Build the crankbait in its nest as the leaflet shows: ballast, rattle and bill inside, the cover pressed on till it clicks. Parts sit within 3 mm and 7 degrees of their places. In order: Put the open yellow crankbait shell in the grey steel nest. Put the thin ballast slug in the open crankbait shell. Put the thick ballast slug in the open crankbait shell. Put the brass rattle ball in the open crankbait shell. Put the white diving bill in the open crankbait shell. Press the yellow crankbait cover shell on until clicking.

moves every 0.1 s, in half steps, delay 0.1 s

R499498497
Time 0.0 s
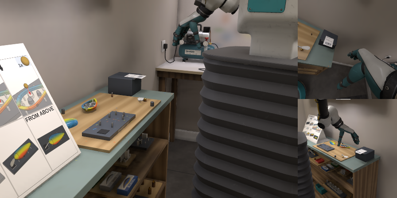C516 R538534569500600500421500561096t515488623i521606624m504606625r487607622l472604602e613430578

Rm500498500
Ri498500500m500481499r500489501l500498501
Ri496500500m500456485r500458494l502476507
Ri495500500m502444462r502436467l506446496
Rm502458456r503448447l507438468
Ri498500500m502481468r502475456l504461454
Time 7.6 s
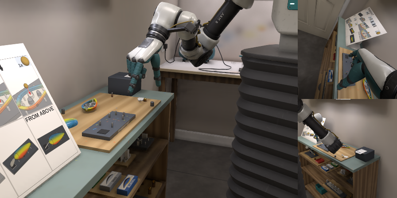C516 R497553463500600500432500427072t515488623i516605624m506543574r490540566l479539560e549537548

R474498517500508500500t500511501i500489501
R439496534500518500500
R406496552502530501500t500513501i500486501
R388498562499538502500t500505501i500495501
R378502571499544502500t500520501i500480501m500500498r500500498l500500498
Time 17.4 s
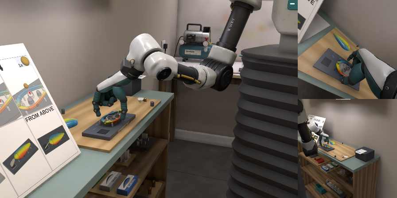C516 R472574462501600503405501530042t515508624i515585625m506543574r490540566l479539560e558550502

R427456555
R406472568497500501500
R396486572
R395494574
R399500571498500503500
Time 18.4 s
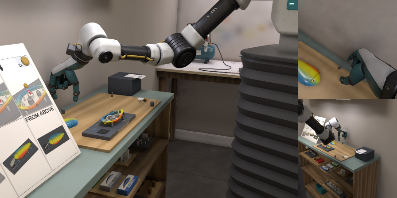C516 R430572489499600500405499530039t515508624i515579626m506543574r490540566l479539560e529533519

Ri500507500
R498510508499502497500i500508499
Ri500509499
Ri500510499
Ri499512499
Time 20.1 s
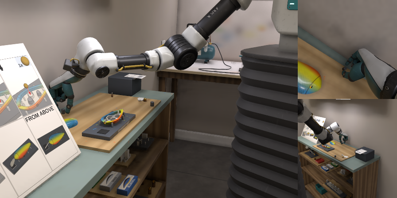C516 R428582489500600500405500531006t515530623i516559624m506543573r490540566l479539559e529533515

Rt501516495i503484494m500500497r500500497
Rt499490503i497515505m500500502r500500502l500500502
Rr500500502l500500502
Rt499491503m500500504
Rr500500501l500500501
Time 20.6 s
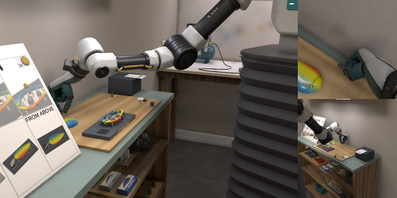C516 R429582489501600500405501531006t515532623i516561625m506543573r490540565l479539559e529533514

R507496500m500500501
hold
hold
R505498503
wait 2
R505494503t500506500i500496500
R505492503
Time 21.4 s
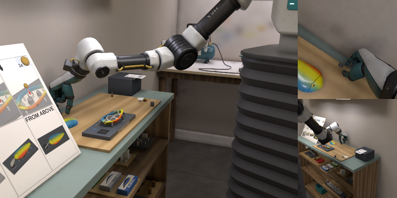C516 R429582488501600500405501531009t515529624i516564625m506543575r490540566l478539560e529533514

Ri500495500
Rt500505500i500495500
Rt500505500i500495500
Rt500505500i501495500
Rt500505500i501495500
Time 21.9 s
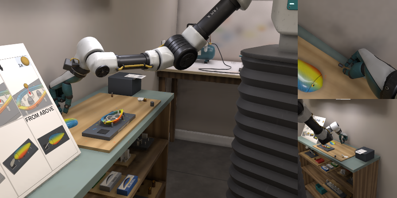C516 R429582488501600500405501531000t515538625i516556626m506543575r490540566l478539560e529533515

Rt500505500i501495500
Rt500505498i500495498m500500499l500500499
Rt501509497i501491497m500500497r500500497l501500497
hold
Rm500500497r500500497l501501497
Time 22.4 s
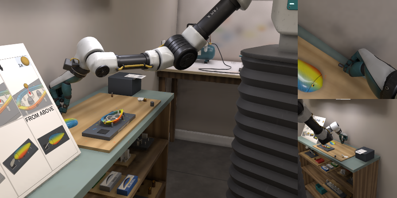C516 R429582488501600500405501531000t515542624i516552626m506543573r490540564l479539558e529533515

Rm500500497r500500497l501501497
R503496502m500500497r500500497
R502496504m500500497r500500497l500500498
Rm500500497r500501498l500501498
Rm500500497r500501498
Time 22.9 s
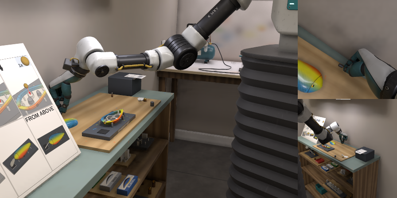C516 R429582488501600500405501531000t515542624i516552626m506543568r490540560l479540554e529533514

Rm500500497l500501499
Rm500501498r500501499l500501499
Rt501506498i501494498
R506494501t500499499i500501499m500500504r500500502l500500502
R506492501t500490500i499509500m500500506r500499507l500499504
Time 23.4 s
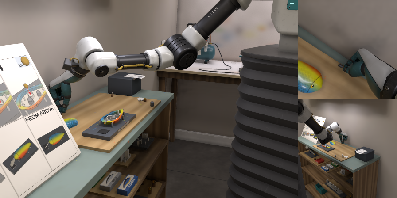C516 R429581488501600500405501531000t515541624i516553626m506544566r490541559l478541553e529533514

Rt500488500i499512500m500500506l501498506
Rm500501504l500498505
Rm500500502r500500502l500499503
Rm500500502
hold
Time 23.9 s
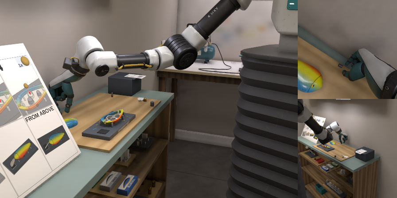C516 R429581488501600500405501531010t515529624i516564626m506544574r490540566l478539559e529533515

Rm500499501
Rm500499501
hold
R505494503
R505476503
R507454504
R507440508
R510444510501500503500
R509480512
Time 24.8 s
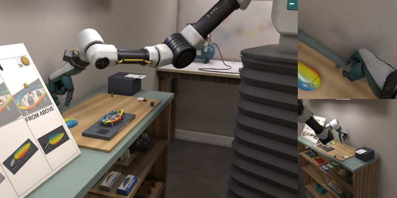C516 R429573489501600500405501531010t515529624i516564626m506543574r490540566l478539559e528532518

R509518508
R507530504
hold
hold
hold
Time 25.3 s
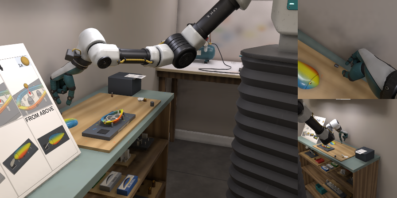C516 R430575490500600500405500530010t515529624i516564626m506543574r490540566l478539559e529533519

hold
R504476505500498500500
R502458504502492501500
R502456497507476500500
R503472488513458498500
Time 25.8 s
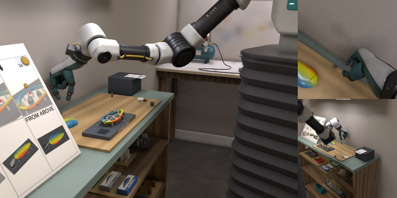C516 R430569489500600502403500523010t515529624i516564626m506543574r490540566l478539559e528532520

R499488481514448499500
R500502477516444500500
R501512478518444501500
R503518483517446503500
R503526490511456504500
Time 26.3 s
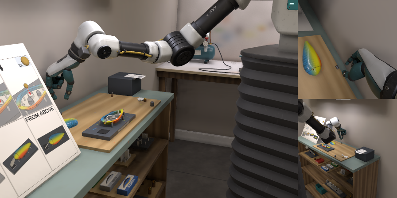C516 R428570485497599515402500482010t515529624i516564626m506543574r490540566l478539559e527531520

R504528498508468502500
R504518500503482502500
hold
hold
R505496503
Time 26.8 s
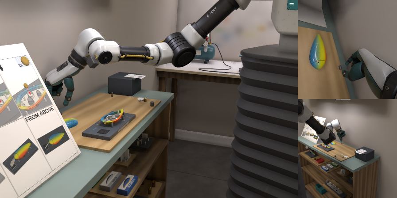C516 R428574484492598519407500462010t515529624i516564626m506543574r490540566l478539559e528532521

hold
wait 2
R506474506500504500500
R507454511500510500500
R513454533496528500500
R520476553494548499500
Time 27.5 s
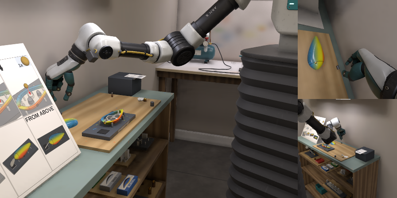C516 R429568486494598518405500470010t515529624i516564626m506543574r490540566l478539559e528531524

R523490569491560499500
R524496571491562499500
R522496575491562499500
R522498575490562501500
R524498574492562502500
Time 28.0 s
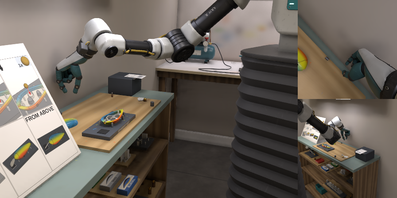C516 R434568503502599511402500522010t515529624i516564626m506543574r490540566l478539559e529529534

R526498575494562503500
R526498575493562505500
R526500575493562505500
R526506575493562505500
R526514571494560506500
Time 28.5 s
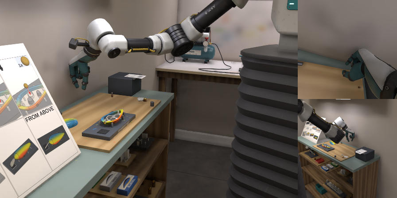C516 R439568520502600503427500568010t515529624i516564626m506543574r490540566l478539559e529525543

R522528559496548507500
R516534544497534505500
R509524524499518502500
hold
hold
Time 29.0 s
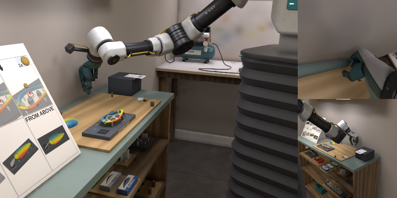C516 R441575528500600500447500585010t515529624i516564626m506543574r490540566l478539559e530525544

hold
R507496504499500502500
hold
hold
hold
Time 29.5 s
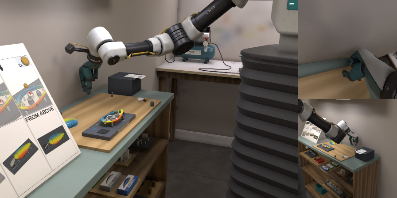C516 R441575528500600500447500585010t515529624i516564626m506543574r490540566l478539559e531525545

R515492486495496504500
R523488467492490507500
R523486456486484513500
R515488453482480515500
R507492451478476518500
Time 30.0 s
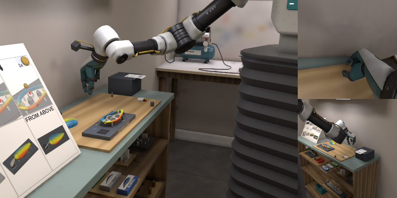C516 R444573521494600493440502580010t515529624i516564626m506543574r490540566l478539559e533525549

R503494451478474518500
R499494453477474519500
R498494455476474518500
R494496458476474518500
R490498457476474518500
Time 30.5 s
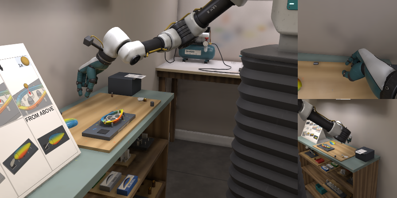C516 R442573506483594470422506562010t515529624i516564626m506543574r490540566l478539559e536520558

R486502460477476519500
R482504462477476519500
R480502463477474519500
R474502464476474518500
R473504466477476517500
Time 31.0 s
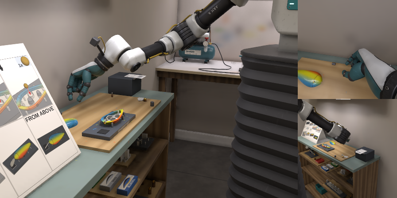C516 R436573494480583448409504542010t515529624i516564626m506543574r490540566l478539559e538523556

R472508465478478518500
R468506468485484514500
R469506473492492509500
R479502484495496504500
hold
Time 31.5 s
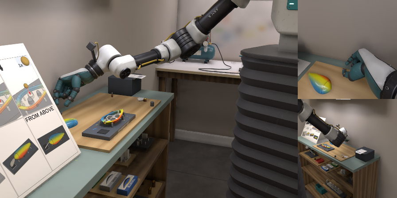C516 R428575486480574436405500530010t515529624i516564626m506543574r490540566l478539559e537530546

hold
R507496504
hold
hold
R504512500502502501500
R504526498
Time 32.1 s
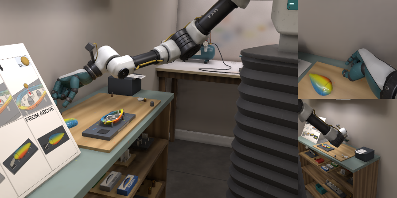C516 R428576485480574436405500530010t515529624i516564626m506543574r490540566l478539559e537530545

R504534498
R505526499
R506514501
hold
R505498503
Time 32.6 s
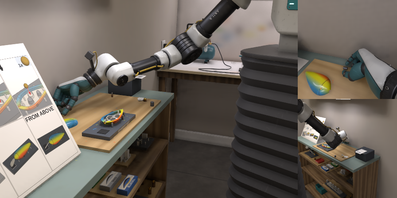C516 R428582485479574436405500530010t515529624i516564626m506543574r490540566l478539559e538533541

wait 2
Rt499505500i500494500
hold
Ri500494500
Rt500505500i501494500
Rt499505500i501494500
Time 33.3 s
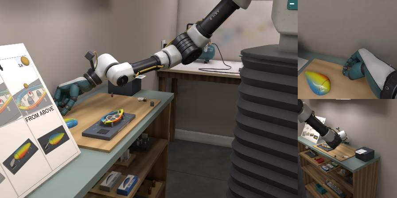C516 R428582485479574436405500530003t516533625i516558626m506543574r490540566l478539559e538533541

Rt499505500i501494500
Rt499503498i500496498
Rt500507497i501492496m500500497r500501498l501500498
Rt500508497r500500497
Rt500507498i501494498m500500497l501500497
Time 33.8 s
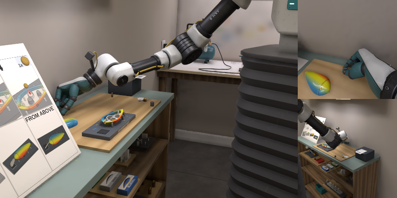C516 R428582485479574436405500530000t516535624i516555625m506543573r490541565l479539558e538533541

Rt500506499i501496499m500500497r500500497
Rm500500497l500501498
Ri501495499
R505496503r499501499
R506484501505498499500
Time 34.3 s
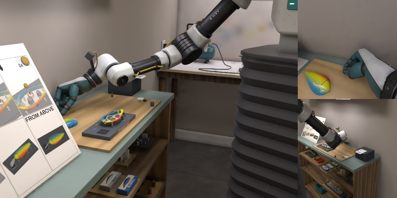C516 R428582485479574436405500530000t516535625i517556626m507543569r491541561l479540555e538533541

R506470501511496497500m500500499
R511464502524490495500i500495498
R516468505536486490500i500497499
R521474503543482490500
R527478502545480489500t499503501i500499501m500500506r500499505l500499505
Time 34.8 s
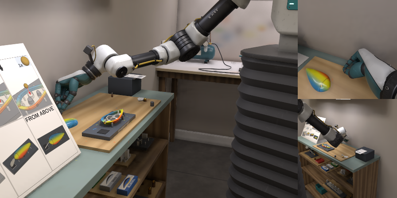C516 R430577485488586450403500523000t516539624i517552625m507543568r490541561l479540555e534530543

R529482503547480490500
R530486504548480493500t499504500
R531492502549480496500t500505498i501494498r500500501l500500501
R532496500549480496500t501509497i502490497m500500497r500500497l501500497
R532496500549480498500
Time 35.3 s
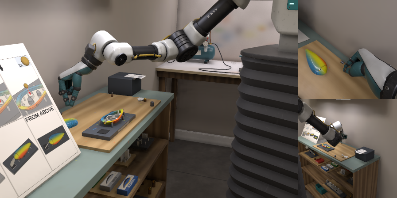C516 R437575487499599487400499505000t515540625i517552626m507543574r490540566l478539560e534533535

R533496503548480500500m500500497r500500497
R535498504549480503500t501508497i501492497m500500497r500500497l501500497
R533500503549480503500t501507498i501494498m500500497
R535504504548480505500t501508497i501493497m500500497r500501498l500501498
R535506504547480506500t501509497i501492497m500500497r500501498l500501498
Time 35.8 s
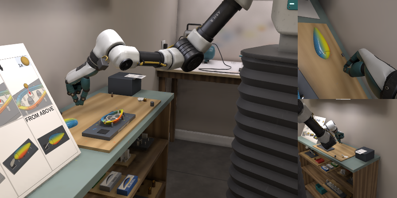C516 R444575489496596529401500488000t515541625i517551626m507544568r490540561l479539555e539540524

R535510504548480509500r500501498
R530514504545482510500m500501498r500501498l500501498
R525518501539484509500
R516516500530486508500m500501499r500501499l500501499
R509510501518492506500r500501499
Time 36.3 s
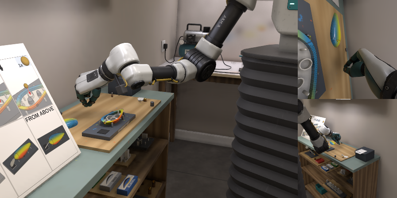C516 R450577491484580558404500473000t515541624i517551626m507544565r490541558l478541553e547545518

hold
R503498502502500501500
hold
hold
hold
R501488503492504498500t501506498i501493498
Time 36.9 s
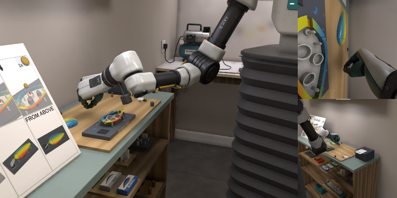C516 R450578491480574564405500470000t515541624i517551626m507545565r490542558l478541552e549547516

R498478503481508496500t501499499i500501499m500499504r500499502l501498502
R489472503467514493500t500491500i498510500m500500506r500498506l500499503
R482476503457518491500t500489500i498514500m500500506r500499505l500498506
R473480503450522490500m500500506l500499505
R468486503448522491500i499507500m500500502r500500502
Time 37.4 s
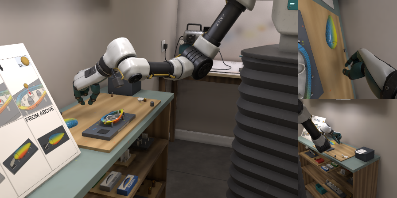C516 R447574490491590542402499481008t515531624i515563626m507544572r490541563l478539558e541542522

R468492503446524494500m500500502r500500502
R470494504445524496500m500499501l500500501
R472496505445522499500r500500502
R472496505446522501500
R475498504445522503500
